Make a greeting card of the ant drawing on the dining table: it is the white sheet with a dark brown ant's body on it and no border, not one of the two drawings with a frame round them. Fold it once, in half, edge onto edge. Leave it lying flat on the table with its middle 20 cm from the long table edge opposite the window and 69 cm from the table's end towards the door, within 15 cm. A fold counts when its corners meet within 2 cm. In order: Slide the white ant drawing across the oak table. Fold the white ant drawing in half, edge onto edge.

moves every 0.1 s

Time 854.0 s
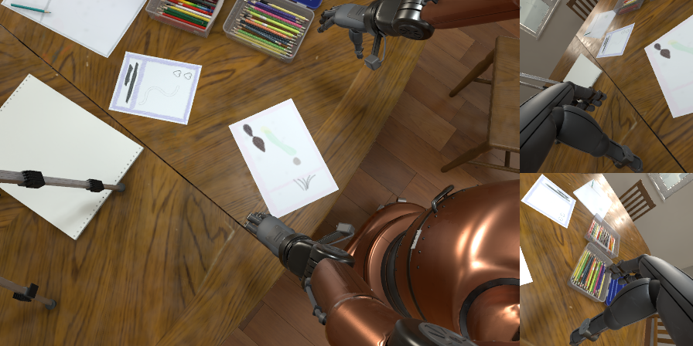C577 R544699368501600500423500563081t513490603i518589604m503590605r489590602e604596322 L510712272500600500577500436080t513510603i518411604m503411605r489410602e538595227

hold
Rt506503501i500503499m500501500
Rt531522501i501508497m500508499r500503499
Rt549548489i503521488m500519496r499511496
Rt543570472i504527481m500530487r497524487
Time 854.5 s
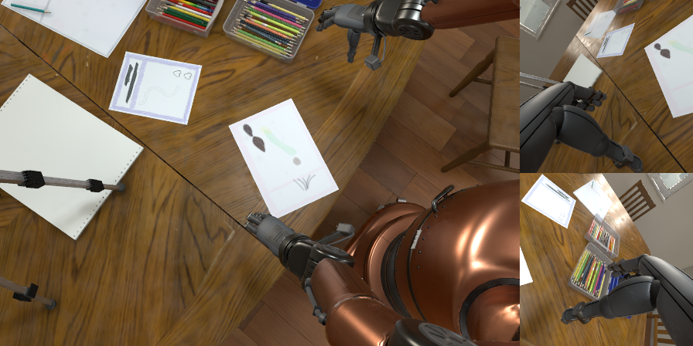C577 R544699368501600500423500563077t542508604i519597601m503598604r489594601e604596322 L510712272500600500577500436080t513510603i518411604m503411605r489410602e538595227

Rt511576460i504523481m500529483r496526483
Rt490555468i502514486m500516489
Rt482530483i501505494m501508492r498510491
Rt488511494m501505495r499504495
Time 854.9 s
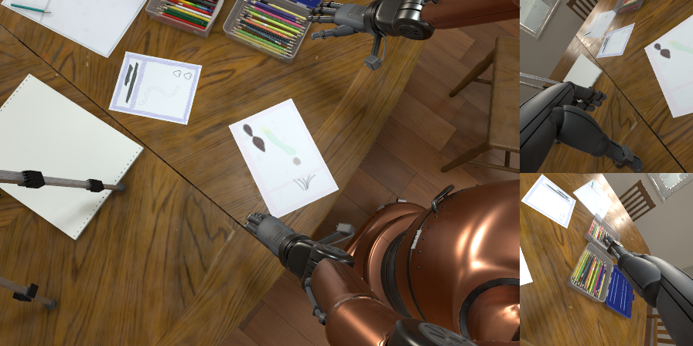C577 R544699368501600500423500563027t555582565i522618584m503625590r485619584e604596322 L510712272500600500577500436080t513510603i518411604m503411605r489410602e538595227

Rt492505498i500502497
R500502500m500502498r500501499 L500502500
R500507500e500507500 L500507500e500507500
R500514500e501515500 L500514500e501514499
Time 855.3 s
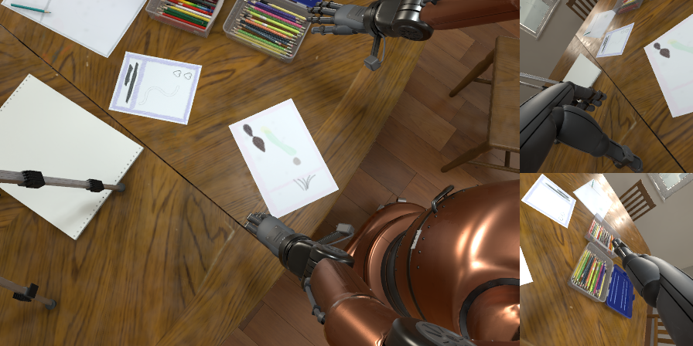C577 R544701368500600500423500563024t547587563i522618585m504629586r485622582e604597322 L510714272500600500577500436080t513510603i518411604m503411605r489410602e538597227

R501520500e501520500 L500520500e501520500
R501524500e498523500 L500524500e498524501
R500526500e497524500 L500525500e497525501
R500523499e499522500 L500522500e499522500
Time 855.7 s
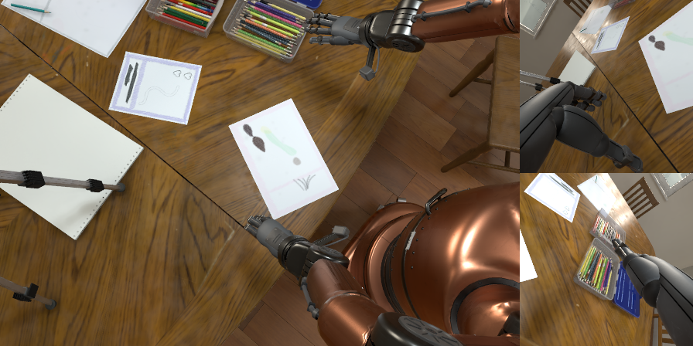C577 R544711368501600500423500563024t547587563i522618585m504629586r485622582e603607322 L510724272500600500577500436080t513510603i518411604m503411605r489410602e537607227

R500521500e500521500 L501521500e499521500
R500520500e500520500 L501520500e500521500
R500519500e501520500 L500520500e500520500
R500519500e501520500 L500520500e500520500
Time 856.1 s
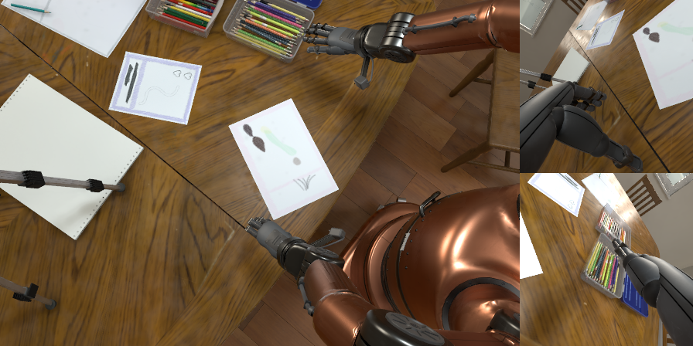C577 R544720368501600500423500563024t547587563i522618585m504629586r485622582e603616323 L510733272500600500577500436080t513510603i518411604m503411605r489410602e537616227

R501519500e500520500 L501519500e501520500
R501519500e500520500 L501519500e501520500
R500519499e501520500 L500519500e501519500
R500516499e502518499 L500516499e503517499
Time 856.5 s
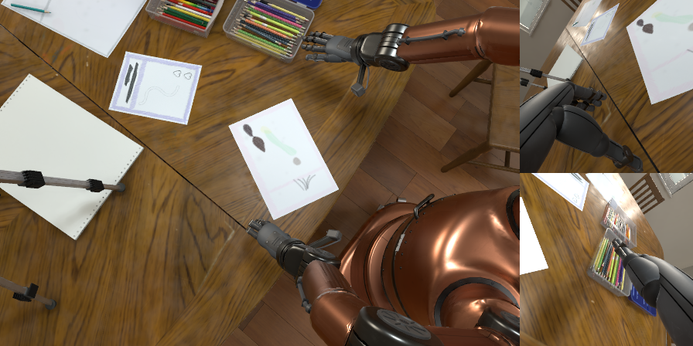C577 R544729368501600500423500563024t547587563i522618585m504629586r485622582e603625323 L510742272500600500577500436080t513510603i518411604m503411605r489410602e537625227

R500510500e503513499 L500509499e504511498
hold
L500500500
hold
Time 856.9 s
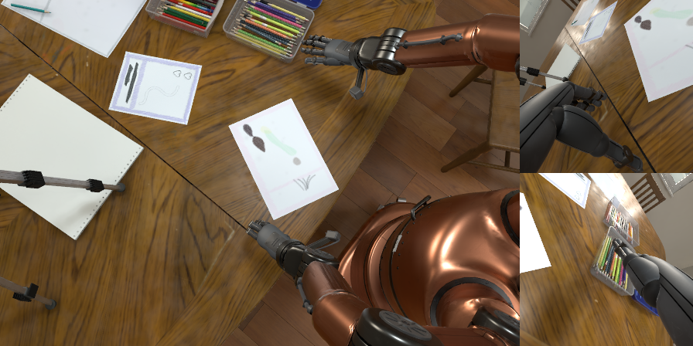C577 R544731368501600500423500563024t547587563i522618585m504629586r485622582e604628322 L510744272500600500577500436080t513510603i518411604m503411605r489410602e538627227

hold
hold
L502501511500502500500t500499500i500501500r500504500
L503503523500504500500t500489503i500506502m500503501
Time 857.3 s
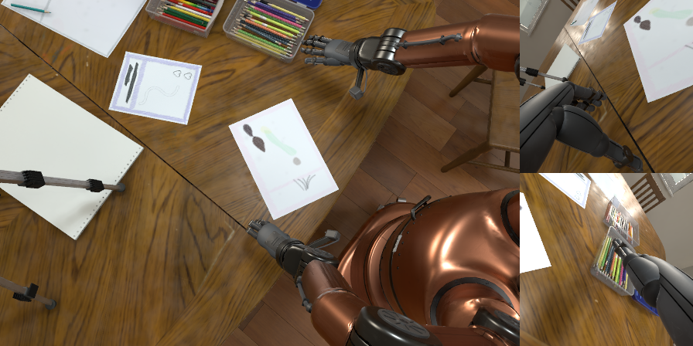C577 R544732368501600500423500563024t547587563i522618585m504629586r485622582e604628322 L510745273500600500576500435080t513510603i518411604m503411605r489411602e538628228

L505505536500506500500t500496501i500503501m500504500
L506506544500507500500r500501500
L507506550500508500500
L507507553500509500500
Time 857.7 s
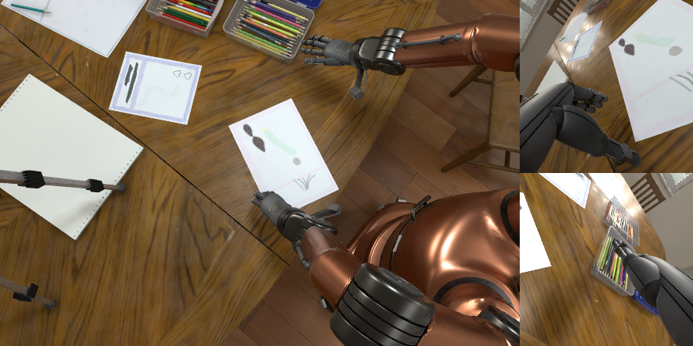C577 R544732368501600500423500563024t547587563i522618585m504629586r485622582e604628322 L513747291500600500569500427078t512506605i518415606m503415605r490414602e538631241

L507507553500509500500t500501500
L507508551500509500500
L506509544500507501500
L505511536501504501500
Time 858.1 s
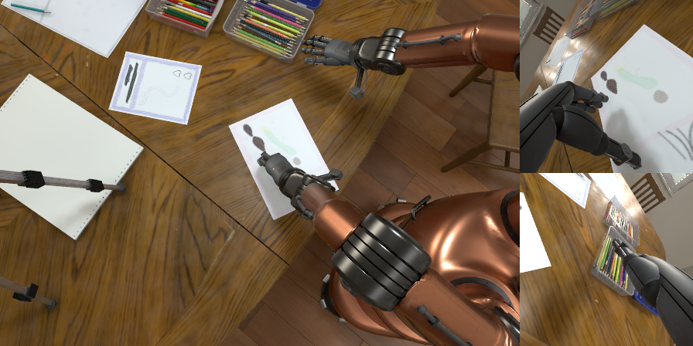C577 R544732368501600500423500563024t547587563i522618585m504629586r485622582e604628322 L516751313500600499559499419079t512507604i518416606m503415605r490414602e540638257

L503513527501502500500
L502513519
L502508510
L501503503
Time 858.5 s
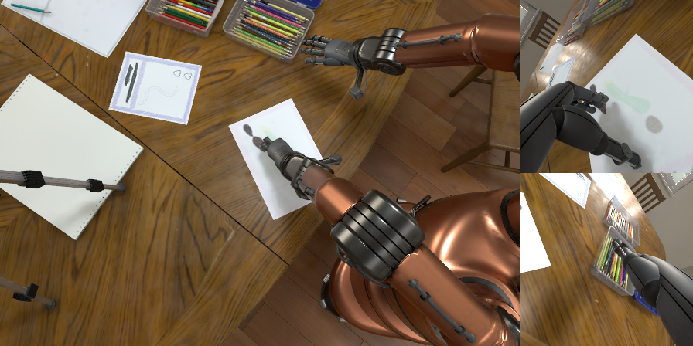C577 R544732368501600500423501563024t547587563i522618585m504629586r485622582e604628322 L517756322500600500557500418079t512507604i518416606m503415605r490414602e541643264

hold
hold
L500506500
L500512500
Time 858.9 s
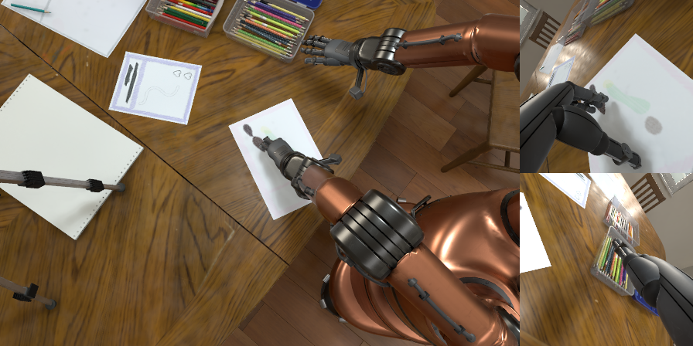C577 R544732368501600500423500563024t547587563i522618585m504629586r485622582e604628322 L517757322500600500558500418079t512507604i518416606m503415605r490414602e541645264

L500512499
L500508499
L501504500
hold
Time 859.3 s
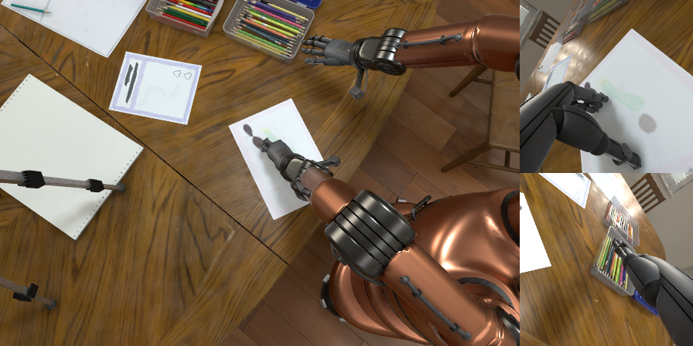C577 R544732368501600500423500563024t547587563i522618585m504629586r485622582e604628322 L517760322500600501558501418079t512507604i518416606m503415605r490414602e540647265

hold
R500500499 Lt501503499i500496498m500496500r500497500
R498502494500497500500 L500503499i500495498m500495500
R495504487500494501500 L500502498t501504499i500494498r500498500
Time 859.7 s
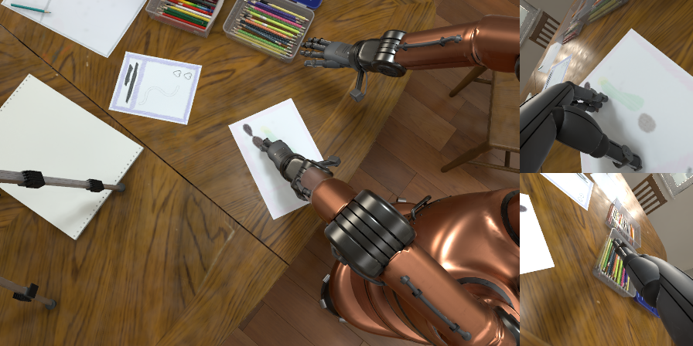C577 R543732366500600500421500561024t547587563i522618585m504629586r485622582e604628322 L517760322500600501558501418080t513509604i517415605m503414605r489411602e540647265

R492506479500491502500 L498501493m500495501
R490508471500488502500 L496501488499499499500t500501500i500497499m500496501
R488509465500485502500 L493501480499497500500t500499500i500501500
R486508461500483502500 L491502474499496500500
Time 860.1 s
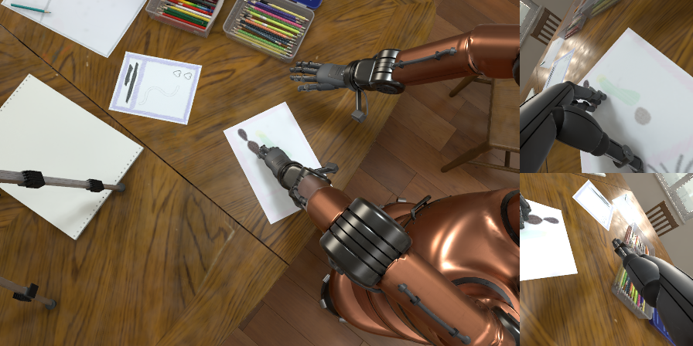C577 R539736353497600500411498545024t547587563i522618585m504629586r485622582e603628322 L514760316499600501560501420080t513510603i518412605m504407605r489411602e538647262

R484508460500483502500 L487502466499496499500i500501500m500503500
R484509460500483503500 L485501459499495499500m499505501
R485510459500483503500 L483501454500494499500m499506501
R486510460500483503500 L483501452500494499500m499506501
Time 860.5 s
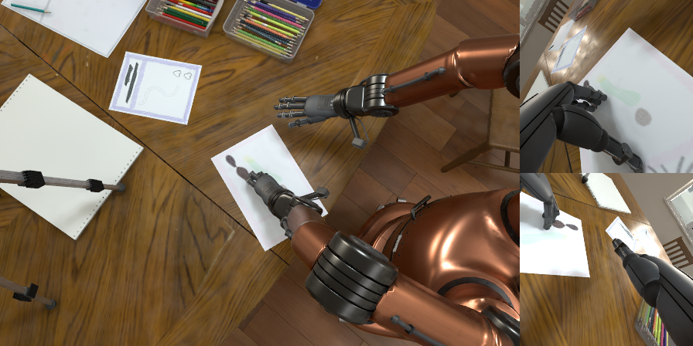C577 R532740336494600499402494520024t547587563i522618585m504629586r485622582e600631322 L508760299500600501565501424080t513510603i518412604m504409605r489411602e532645250

R486511460500483502500 L482502451499494500500
R485510461499483502500 L482501451499494499500m499505500
R485510461499483503500 L483501451499494499500
R485509461500483503500 L483501451499494499500m499504501
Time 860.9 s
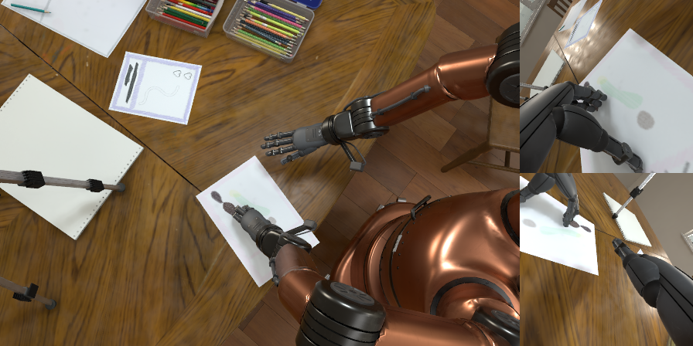C577 R526745318490599497401490494024t547587563i522618585m504629586r485622582e596636322 L500760279499600501571501430080t513510603i518412604m503412605r489411602e528644234

R485509460500483503500 L482501451499494499500
R485510460500483503500 L482501451499494499500
R485511461500483502500 L483502452499494499500
R485510461500483502500 L483502453499494499500
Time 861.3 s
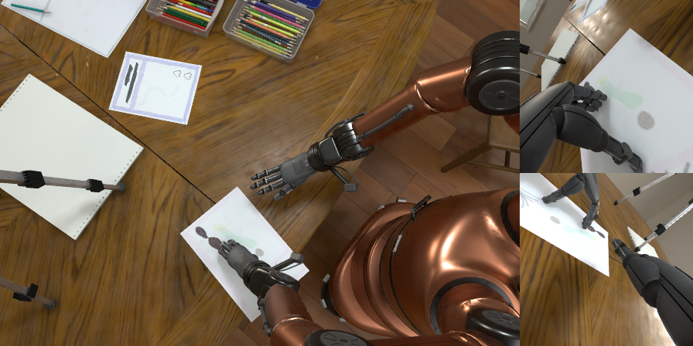C577 R519749301488599494406487469024t547587563i522618585m504629586r485622582e591643323 L492760259499600500577501436080t513510603i518412604m503412605r489411602e526643219

R486510462500483503500 L484502456500495499500m500502501
R487510464500484503500 L486501461500495499500
R488509470500487502500 L490502469499496499500
R491507477499490502500 L492502476499497500500
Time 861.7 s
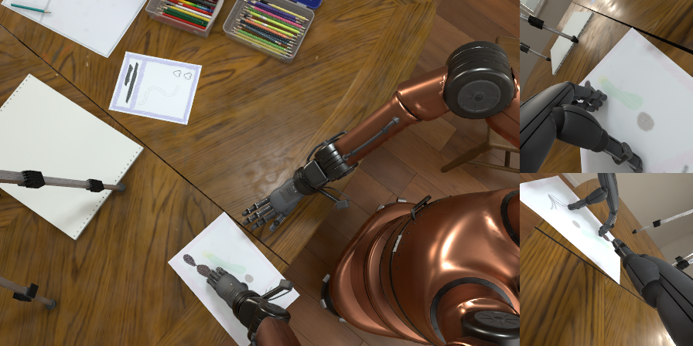C577 R513753286486599491416484449024t547587563i522618585m504629586r485622582e587654325 L486760245499600501581501441080t513510603i518412604m504412605r489411602e527644207

R494505484499493501500 L495502483499498499500
R496504490500495501500 L497501488m499502500
R498502495 L499501493499499499500
hold
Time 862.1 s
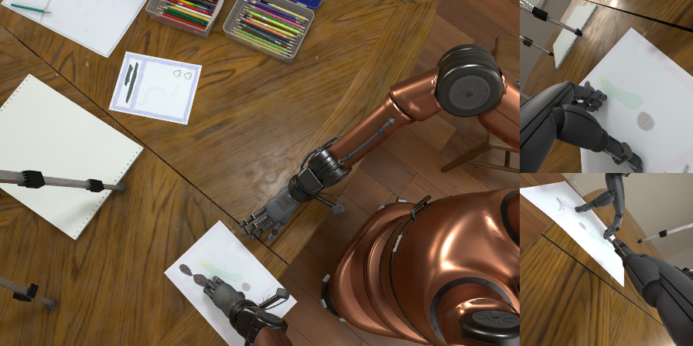C577 R512755282486599490419483444024t547587563i522618585m504629586r485622582e587660328 L485760241499600500581501442080t513510603i518412604m504413605r489411602e528644203

hold
R500500500 Lm499501501
L501500499
R498503498 L502494498502502501500m499500501
R495506495 L503488496505504504500t500499501i500501501m499502501r500501500
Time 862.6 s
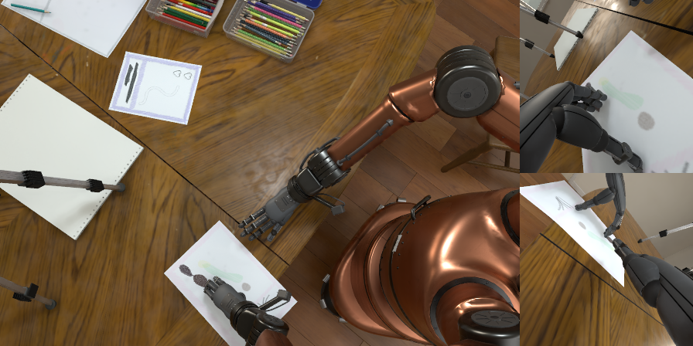C577 R511756282486598490419483444024t547587563i522618585m504629586r485622582e586661328 L485758241498600502580503440080t513509603i518412604m503413606r489411602e528644202

R493509492 L508485492508506506500m500500499
R492510492 L513485489510508508500t500497501i500502501m501502499r500503500
R492511492 L516489486511509509500t500494502i500506502m501499500r500503500
R492511492 L518494485512509509500t500497500i500504500m501503500r500504500
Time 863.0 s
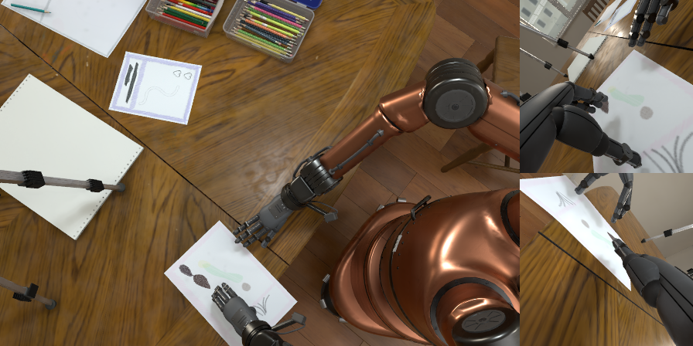C577 R508760278486599490419483444024t547587563i522618585m504629586r485622582e583666325 L490753236487598518571522433078t513505605i517416606m503413606r490414602e534644186

R494510494 L520496485512510509500t500491502i500504501m500503500
R496508496 L521496484512510509500t499499499i500499499r500503500
R497507497 L522497484512510509500i500498499m500503500
R498507498 L521497484512510510500t500500499m500504500r500504500
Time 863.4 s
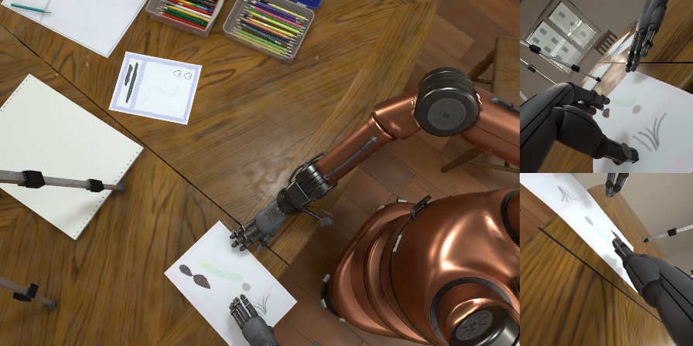C577 R506764276486599490419483444024t547587563i522618585m504629586r485622582e581670323 L499751230477590537557543430070t512502605i517420607m503418605r490418602e541650172

R499507499 L520497484512509510500r500503500
R499506499 L521497484512510509500t500497500i500502498m500504500r500504500e512517479
R500507500 L520498484511510509500t500491501i500497499m500502500r500502500
R500507500 L519500484512509509500t500496500i500496498m500504500r500504500
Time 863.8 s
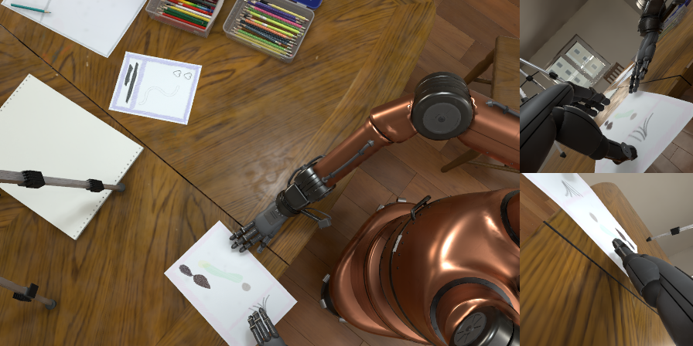C577 R506767276486599490419483444024t547587563i522618585m504629586r485622582e581673322 L507750223472578556539562432063t513497605i517420606m503422605r490422602e546657163

R500507500 L517506486513508509500i500500499
R500507500 L514514488513506509500t500499499i500507499m500504500r500504500
R500507500 L509523490513503508500t500492500i500504501
R500506500 L505528493513501506500t500498500i500503500m500503500r500502500
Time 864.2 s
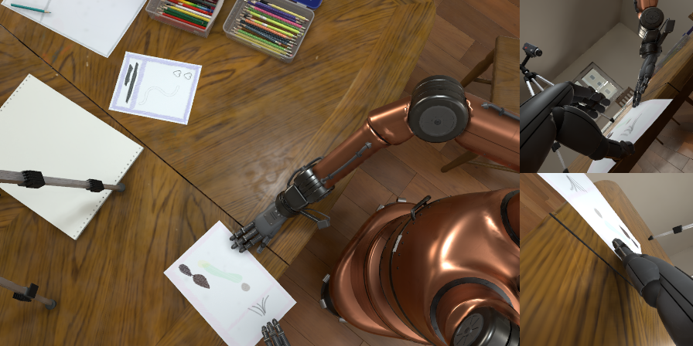C577 R506770276485598490419482444024t547587563i522619583m504629585r485622582e580675322 L512757218468561572526579444055t513493605i517423606m504426605r490426602e548673157

L503525496510500505500t500495500i500503500
R501503500 L502518497507499503500t500489499i500508499m500504499
R501502501500500499500i501501497 L501510498t500501500i500499500m500501500
Rm500499502 L500503500501500501500t500505500i501500500m500499500
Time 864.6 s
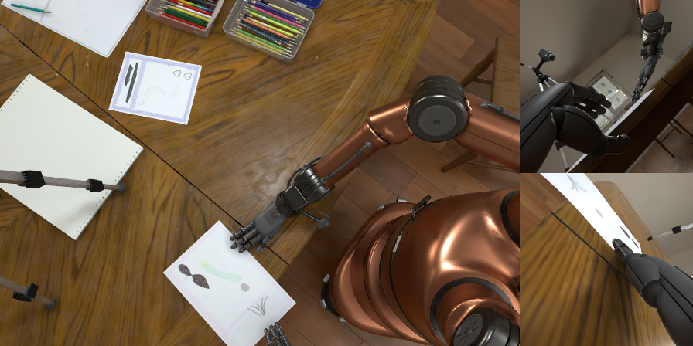C577 R505770276485598489419481444025t547587563i522620582m504630584r485622582e580676322 L513763217465553577523585452047t513488604i517427606m504428605r490426602e549688156

Ri501501497
Ri500501498m499498503 Li500501500m500499500
Ri500500498m499497503
Ri501500497m499498503 L500500500
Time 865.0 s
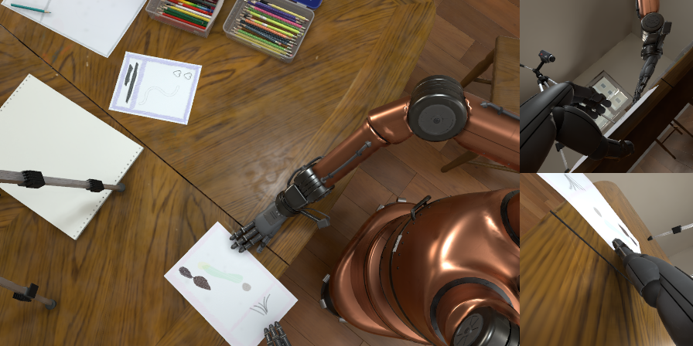C577 R505770276485598489419481444025t547587563i522620582m504630584r485622582e580677323 L513763218465553577522585452054t513494605i517427606m504427605r490426602e549688156

Rm498497503
Ri501501496m498496504
Ri500500499
Ri499500502
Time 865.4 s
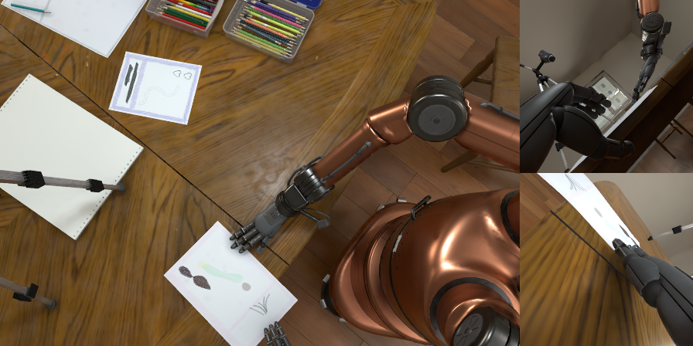C577 R505770276485598489419482444026t547587563i523620579m503630584r485622582e580677323 L513763218465553577522585452054t513494604i517427606m504427605r490426602e549688156

Rm499495505 L495500505
Ri499499503 L487499513
Ri500500501m500495506 L480498520
R501502500 L476497523e490503509
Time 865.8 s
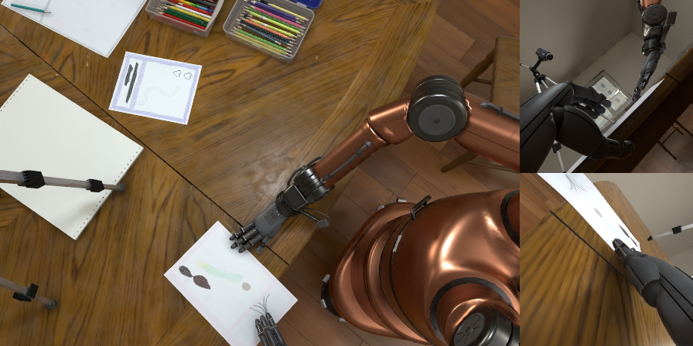C577 R505770276485598489419481444025t547587563i522621582m504630584r485622582e580677323 L507763224465553577522585452054t513494604i517427606m504427605r490426602e545689158

L480489519e494495505
Ri500500499 L489478510499499500500t500502500i500498500m500499500r500499500e497481501
Ri500501499m499495506e500502500 L495469505e498469500
Ri500500499m499494506 L496466505497500499500e500463501
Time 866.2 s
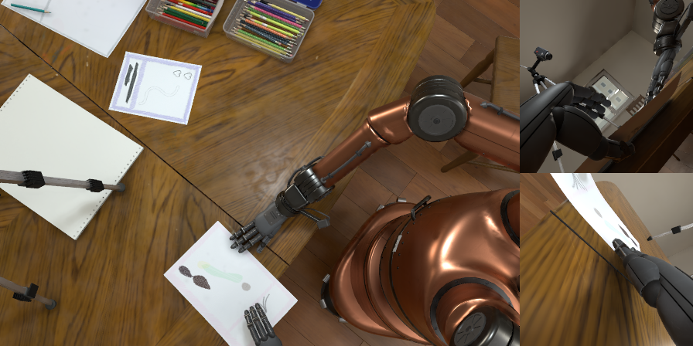C577 R505770276484598489419481444026t547587563i522621581m503630585r485622582e580677323 L502752228464554576523584451056t513495605i517426606m504426605r490426602e544682160

L492465510494500497500t500504500i500496500m500496500r500496500e498456506
L487463515490500495500t500502500i500499500m500498500r500498500e496449513
Rm500494507 L482464521487501494500t500507500i500494500m500493500r500493500
L479468527485501493500t500503500i500497500m500498500r500499500
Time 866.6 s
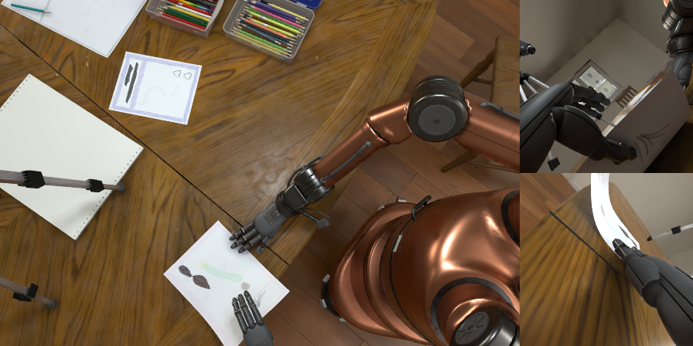C577 R505770276484598489419481444025t547587563i522620581m503630585r485622582e580677323 L496738236470569566529573438066t513500605i517422606m503422605r490421602e542660165

L475474531484502493500t500508500i500492500m500492500r500492500
L472480534484503493500t500504500i500495500m500498500r500497500
Rm500493507 L472488534485505494500t500507499i500493499m500492500r500493500
L475498532485508494500t500502500i500498500m500497500r500497500
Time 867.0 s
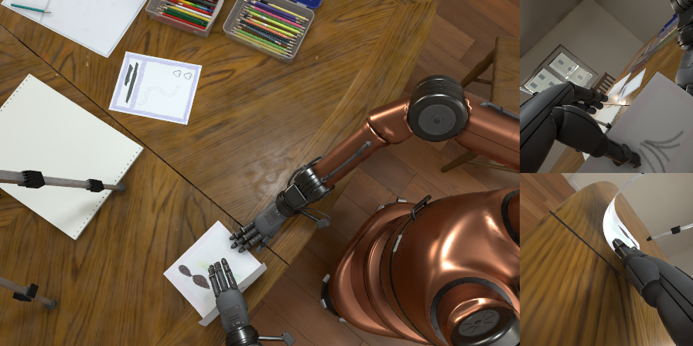C577 R505770276484598489419481444025t547587563i522620581m504629585r485622582e580677323 L485731250481585549530553421079t512507604i518414605m503416605r490415602e538645180

L478506530486511495500t500505499i500496499m500493500r500494500
L480510528487512496500
L483514524487512497500
L487518521488513497500
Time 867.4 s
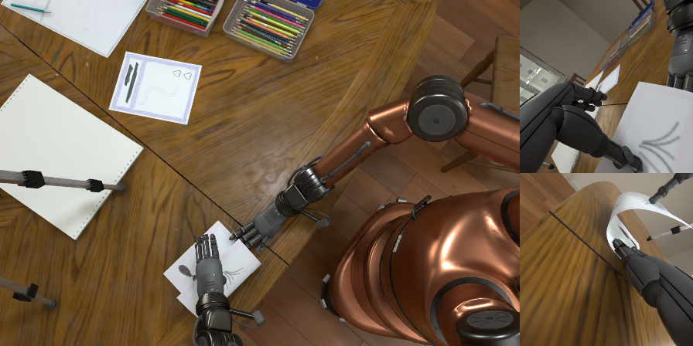C577 R505770276484598489419481444025t547587563i522620581m504629585r485622582e580677322 L477736261494594534517534408080t513510603i518412605m503411605r489410602e529646196

L491522518489514498500
L493525515490514499500
L495524512492513500500
L497523509494511500500
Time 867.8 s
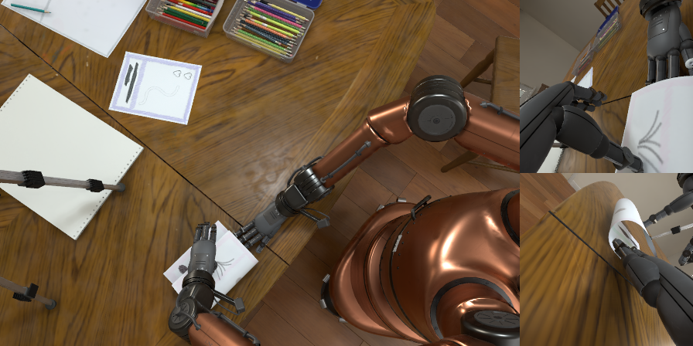C577 R505770276484598489419481444025t547587563i522620581m504629585r485622582e580677322 L475747267501598521498521402080t513511603i518412605m503410605r489410602e522654209

L499521506496509500500
L500519504497508500500e494519509
L500513503498505500500
Rm499493507 L500506501499502500500
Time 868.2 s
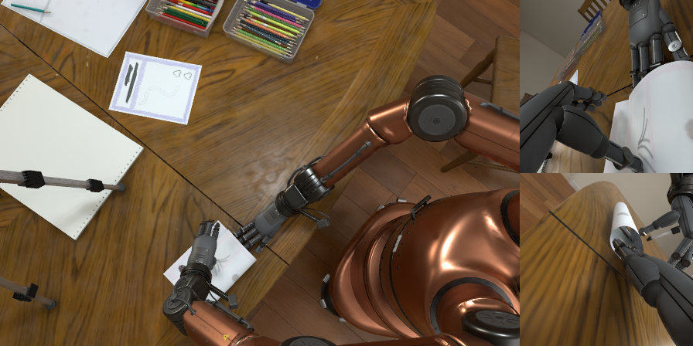C577 R505770276484598489419481444025t547587563i522620581m504629585r485622582e580677323 L474754268503599517488517402080t513511603i518412605m503410605r489410602e519662214

hold
L500500500
hold
L497500503
L492500508
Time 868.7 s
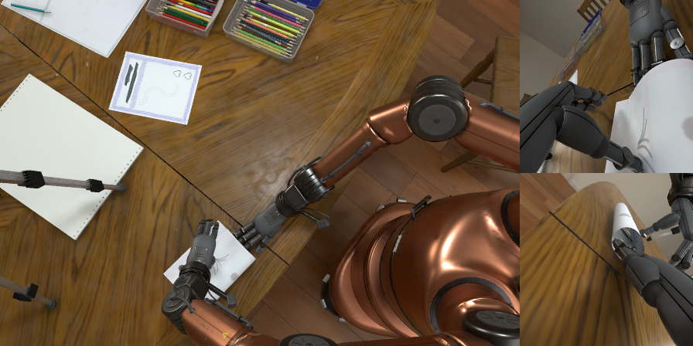C577 R505770276484598489419481444025t547587563i522620581m503629585r485622582e580677323 L473754269502599517488517402080t513511603i518412605m503410605r489410602e519663215

L489501510
L490503509e498510512
L493506506e498510511
Rm500493508 L496507503501500501500e498509505
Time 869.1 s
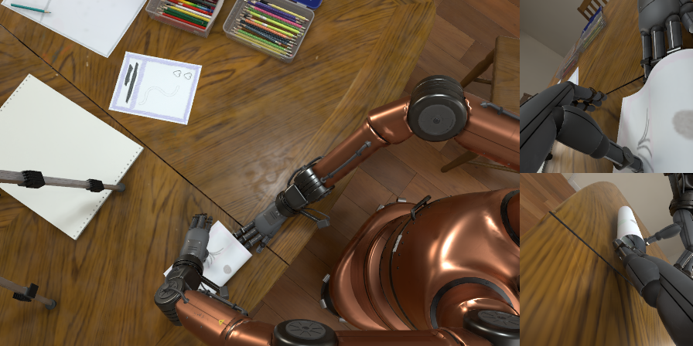C577 R505770276484598489419481444025t547587563i522620581m503629585r485622582e580677323 L470756272503599517488517402080t513511603i518412605m503410605r489410602e518667220

L498508501
L500508500500500500500
L500506501
Rm500492507 L500503500
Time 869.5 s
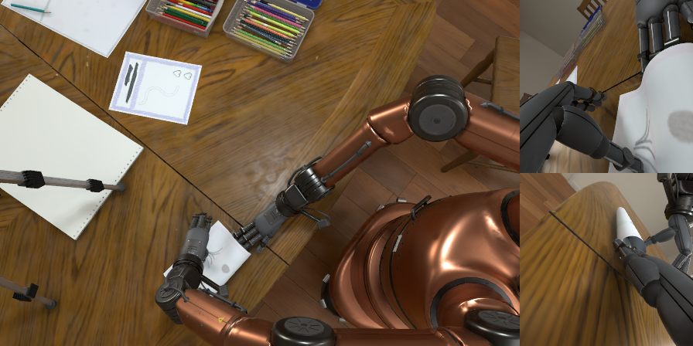C577 R505770276484598489419481444025t547587563i522620581m504629586r485622582e580677323 L469758273502598517488517402080t513512603i518412605m503410605r489410602e518670221

hold
hold
R502502500
R502496500 Lt500498501
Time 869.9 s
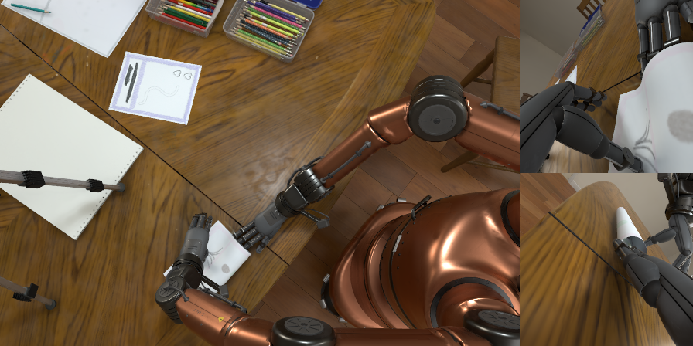C577 R505770276485598489419481444025t547587563i522620581m503628586r485622582e580677322 L469758273502599517488517402080t513511603i518412605m503410605r489410602e518670221

R503491502
R510493508m500493507
R517498515500500500500m500500501
R521496517499500502500m500505495
